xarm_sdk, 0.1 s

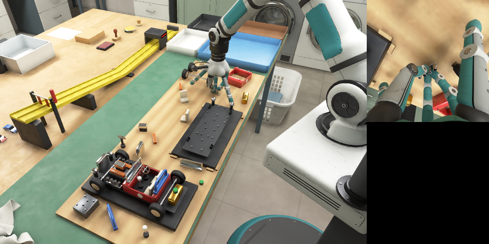R 606 -73 32, 0 0 -100, 14 -99 0, 3, tips 0 -9 147, 104 -33 137, 6 8 147, -6 7 147, -104 -34 137. Base. Camera -86 715 730, 57 -50 -65, -66 -75 0
arm.set_servo_cartesian([605.6, -73.2, 32.2, -180.0, 0.0, 7.9])
arm.set_gripper_position(18)
arm.move_thumb(0.0, -9.3, 146.5)
arm.move_index(103.9, -33.5, 137.1)
arm.move_middle(6.1, 8.2, 147.2)
arm.move_ring(-6.0, 7.4, 146.6)
arm.move_little(-103.9, -33.5, 137.1)
base.move(0.0, 0.0, 0.0)

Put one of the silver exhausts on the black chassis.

arm.set_servo_cartesian([605.5, -73.3, 32.1, -180.0, 0.0, 7.9])
arm.set_gripper_position(0)
arm.move_thumb(0.0, 4.5, 137.9)
arm.move_index(99.8, -32.4, 140.4)
arm.move_middle(-2.6, -3.3, 139.1)
arm.move_ring(1.6, -2.2, 139.2)
arm.move_little(-99.8, -32.4, 140.4)
